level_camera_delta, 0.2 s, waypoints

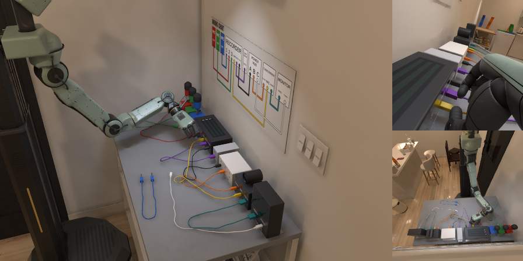R -6 1039 1645, 48 88 -9, 30 -26 -92, 10, tips 23 36 128, 23 77 130, 8 54 85, -13 48 76. Base. Camera 1894, -1 52 85, 100 1 0

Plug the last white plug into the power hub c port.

R484481488501495502499t500499500i500500500m500500503r500500502
